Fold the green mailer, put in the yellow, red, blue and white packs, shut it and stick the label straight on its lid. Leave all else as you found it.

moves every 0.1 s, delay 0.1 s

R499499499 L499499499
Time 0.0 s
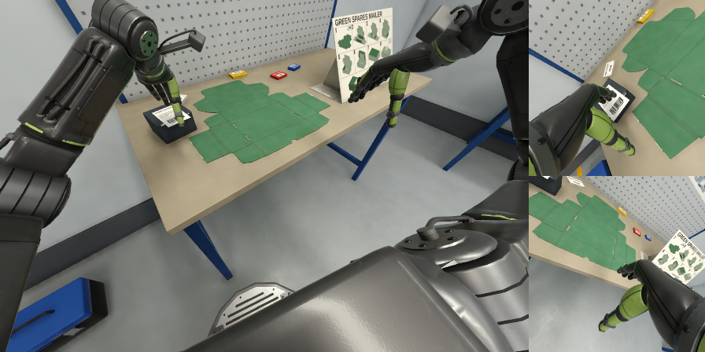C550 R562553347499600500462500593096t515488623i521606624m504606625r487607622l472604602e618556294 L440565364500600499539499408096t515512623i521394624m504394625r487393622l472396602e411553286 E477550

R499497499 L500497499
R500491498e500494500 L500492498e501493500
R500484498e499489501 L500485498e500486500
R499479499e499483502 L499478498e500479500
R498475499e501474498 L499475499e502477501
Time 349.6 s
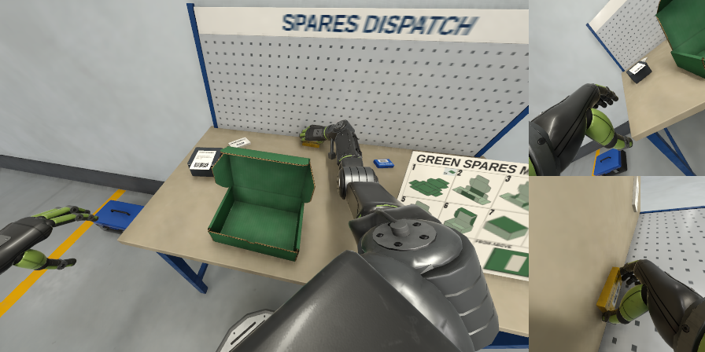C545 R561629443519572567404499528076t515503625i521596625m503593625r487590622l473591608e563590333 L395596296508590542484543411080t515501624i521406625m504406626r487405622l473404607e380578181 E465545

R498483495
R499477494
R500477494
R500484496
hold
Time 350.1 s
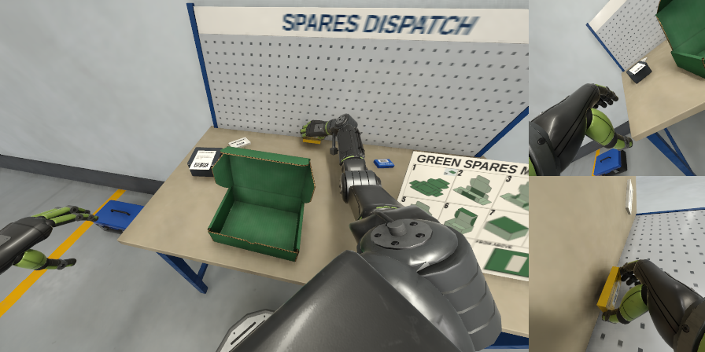C545 R561621441519572567404500528076t515503625i522596625m503593625r487590622l473591608e565592331 L395596296508590542484543411080t515501624i521406625m504406626r487405622l473404607e380577180 E465545

hold
hold
hold
hold
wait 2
R490485488496502503500
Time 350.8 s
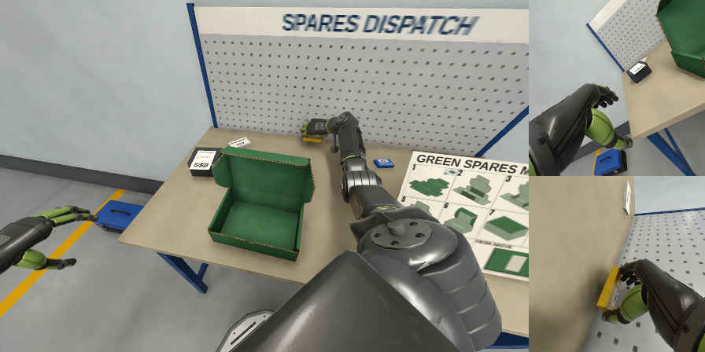C545 R561620441519572567404500528076t515503625i522596625m503593625r487590622l473591608e565592331 L395596296508590542484543411080t515501624i521406625m504406626r487405622l473404607e380577181 E465545

R479473478491504506500
R475470473490505506500t505548490i498468499
R475471472490506506500
R475472472490507507500e493506498
R476472471491507507500e491505499
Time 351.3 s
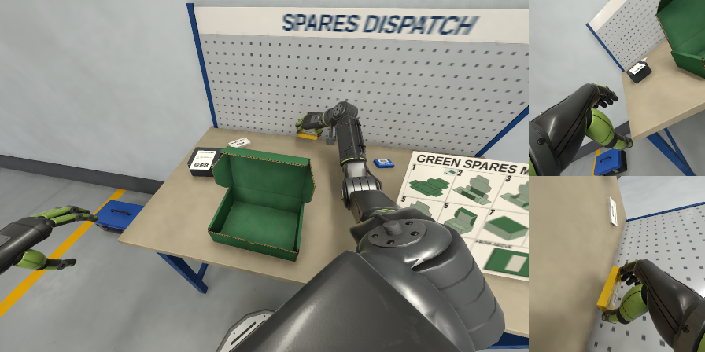C545 R550608429517583553407495537076t516504625i521597625m503593625r487590622l473591608e565596328 L395596296508590542484543411080t515501624i521406625m504406626r487405622l473404607e380577181 E465545

R476472470492506506500e492505499
R477473470493506506500
R477474469493507506500
R478474468493507506500
R478475468494507506500
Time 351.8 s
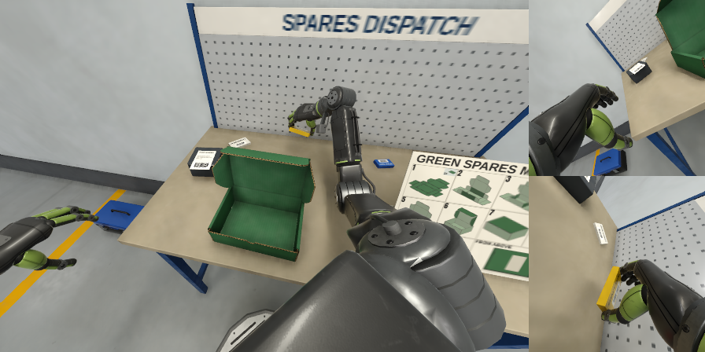C545 R538595414513590541413491548076t516504625i521597625m503593625r487590622l473591608e562599328 L395596296508590542484543411080t515501624i521406625m504406626r487405622l473404607e380578181 E465545

R480477470495507505500
R487485481497505503500
Rt502547490i498467499m502486499
R500499499499500501500
hold
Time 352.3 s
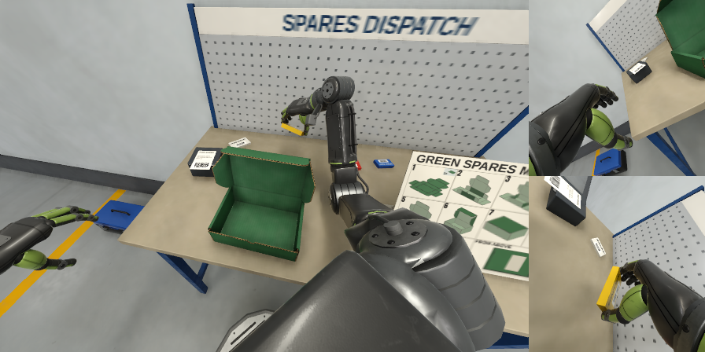C545 R530587402510594533419489557076t516504625i521597625m503593625r487590622l473591608e559599328 L395596296508590542484543411080t515501624i521406625m504406626r487405622l473404607e380578181 E465545

Rt502545491i498468499 B499501500
Rt502544492i498469499 B494504496
Rt502543493m502487500 B485511488
Rt502541493i498470499 B475519479
Ri498471500 B465525472
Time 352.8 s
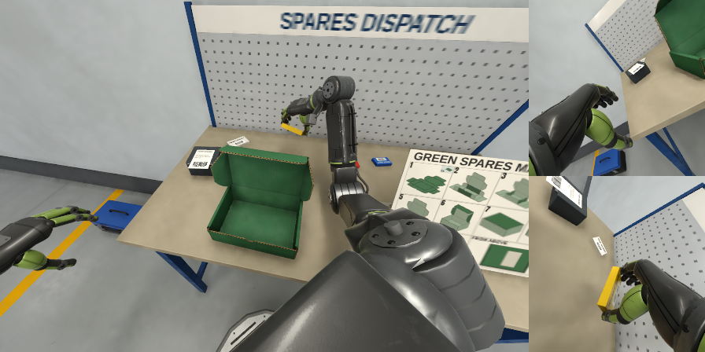C545 R530588401510594532419489557076t515503625i521597625m503593625r487590622l473591608e560599323 L396596295508591541484542411080t515501624i521406625m504406626r487405622l473404607e379577177 E465545

B457531466
Rm502488499 B453535462
B451537459
B451537459
B453536461
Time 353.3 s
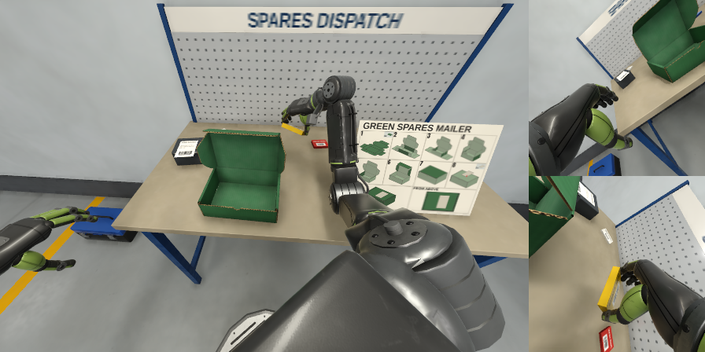C545 R530586402510594533419488557076t515503625i521597625m504593626r487590622l473591608e558599329 L395596295508590542484543411080t515501624i521406625m504406626r487405622l473404607e379577181 E465545

B457532466
R500499499 B464526472
B474519479
B484512486
hold
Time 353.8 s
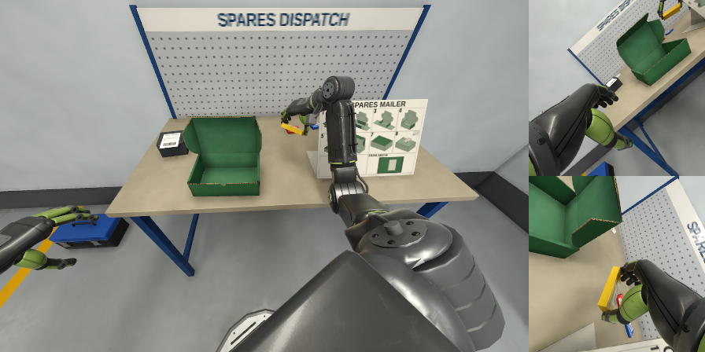C545 R530586403510594534419488557076t515503625i521597625m504593626r487590622l473591608e558599330 L395596296508590542484543411080t515501624i521406625m504406626r487405622l473404607e379578183 E465545

hold
hold
hold
hold
hold
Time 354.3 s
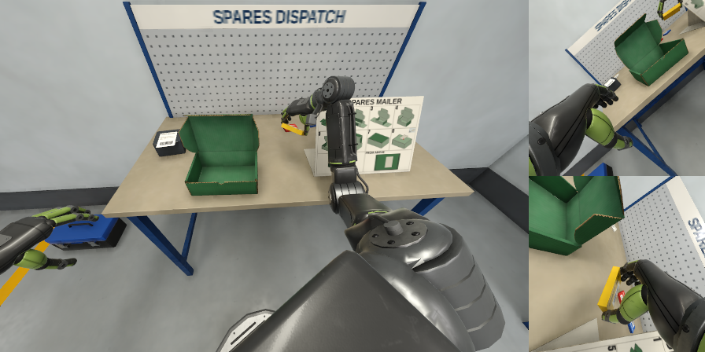C545 R530587402510594533419489557076t515503625i521597625m504593626r487590622l473591608e558599328 L395596296508591542484542411080t515501624i521406625m504406626r487405622l473404607e380577180 E465545

hold
hold
hold
hold
R494499479503504501500
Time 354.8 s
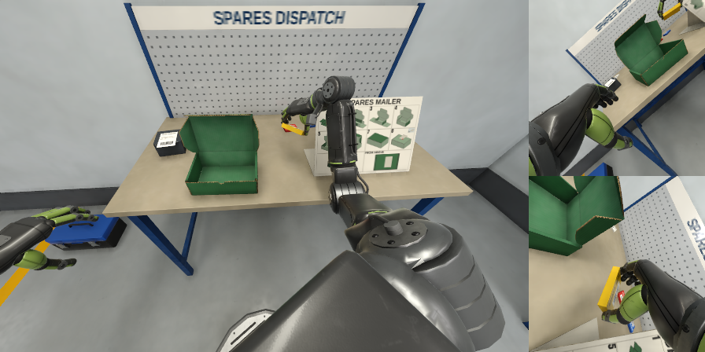C545 R530587402510594533419489557076t515503625i521597625m504593626r487590622l473591608e558599328 L395596296508590542484543411080t515501624i521406625m504406626r487405622l473404607e380578181 E465545

R487500459506509502500
R483501453507511502500
R479502455506511502500
R475504459505511502500e485521481
R471505462505512502500e481519482
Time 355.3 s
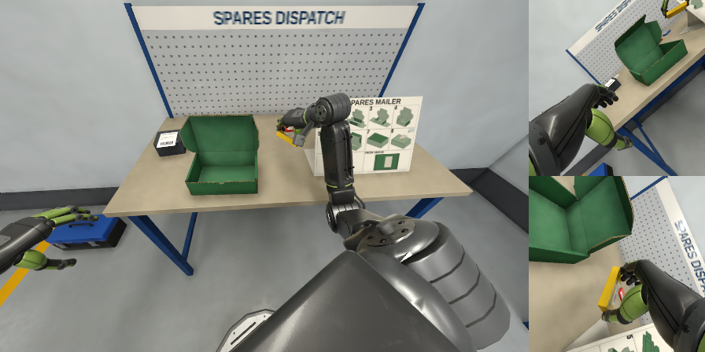C545 R523587385513591540428480567076t515503625i521597625m504593626r487590622l473591608e556611319 L395596296508590542484543411080t515501624i521406625m504406626r487405622l473404607e380578181 E465545

R467507466505513501500e479515485
R464508470505513501500t503540494i498470500
R461509475504512501500
R459510480504511501500
R458511486503511501500t503541493i498469499
